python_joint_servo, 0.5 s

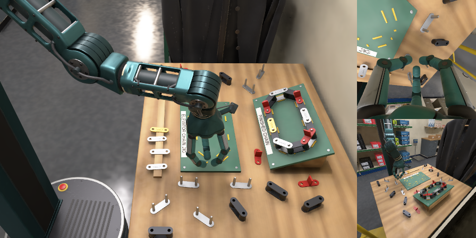R joints 14 39 55 24 -97 68, 598 -120 98, 15 -26 -95, 12 -95 28, 17, tips 0 -20 151, 13 8 151, -14 8 151. Torso joints 811. Base. Camera 561 -631 752, -6 71 -70, 100 8 1
arm.servo_j([0.250, 0.688, 0.956, 0.422, -1.698, 1.184])
arm.gripper.move(0.017)
arm.move_thumb(0.000, -0.020, 0.151)
arm.move_index(0.013, 0.008, 0.151)
arm.move_middle(-0.014, 0.008, 0.151)
torso.move(0.811)
base.move(0.000, 0.000, 0.000)

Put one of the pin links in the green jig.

arm.servo_j([0.323, 0.610, 1.074, 0.515, -1.625, 1.450])
arm.gripper.move(0.024)
arm.move_thumb(0.000, -0.020, 0.153)
arm.move_index(0.017, 0.010, 0.152)
arm.move_middle(-0.018, 0.010, 0.152)
